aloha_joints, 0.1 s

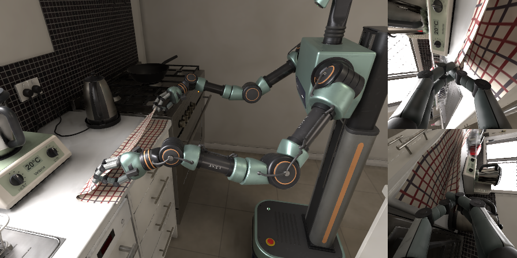R joints 47 -11 58 49 -61 -59, 754 44 973, 52 79 -33, 18 28 94, 0, tips 0 0 143, 12 -5 144, -12 6 148. L joints 31 34 74 19 -37 12, 749 548 973, 90 27 -33, -32 -9 -94, 0, tips 0 3 144, 12 -2 148, -12 0 146. Torso joints 643. Camera 345 1008 1432, 20 -85 -49, -97 -22 -2
[0.540, 0.601, 1.297, 0.332, -0.654, 0.204, 0.00, 0.000, 0.003, 0.144, 0.012, -0.002, 0.148, -0.012, 0.000, 0.146, 0.816, -0.188, 1.014, 0.863, -1.062, -1.033, 0.00, 0.000, 0.000, 0.143, 0.012, -0.005, 0.144, -0.012, 0.006, 0.148, 0.643]

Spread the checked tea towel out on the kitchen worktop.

[0.439, 0.671, 1.389, 0.412, -0.655, 0.217, 0.00, 0.000, -0.026, 0.124, 0.012, 0.024, 0.131, -0.012, 0.023, 0.131, 0.782, -0.172, 1.055, 0.915, -1.162, -1.083, 0.00, 0.000, 0.025, 0.125, 0.012, -0.024, 0.132, -0.012, -0.021, 0.132, 0.643]
